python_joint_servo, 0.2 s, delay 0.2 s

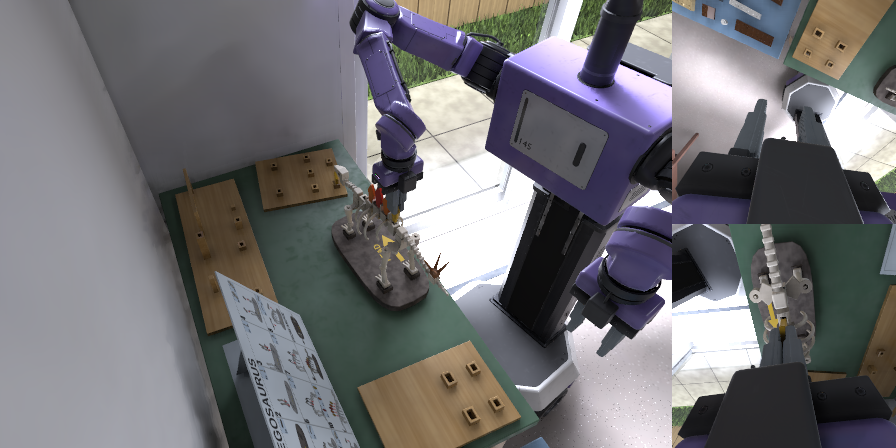R joints 125 43 63 115 -40 -94 10, 435 -141 1041, 0 0 -100, 99 -14 0, 6. L joints 148 61 49 104 -23 -118 75, 459 319 1150, 0 0 -100, 0 -100 0, 40. Torso joints 771. Base. Camera 967 418 1822, -38 -56 -74, -80 59 -4
right.servo_j([2.178, 0.754, 1.099, 2.016, -0.698, -1.636, 0.174])
right.gripper.move(0.006)
left.servo_j([2.575, 1.061, 0.861, 1.818, -0.409, -2.058, 1.308])
left.gripper.move(0.040)
torso.move(0.771)
base.move(0.000, 0.000, 0.000)

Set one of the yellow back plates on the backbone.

right.servo_j([2.170, 0.756, 1.094, 2.020, -0.714, -1.625, 0.172])
right.gripper.move(0.000)
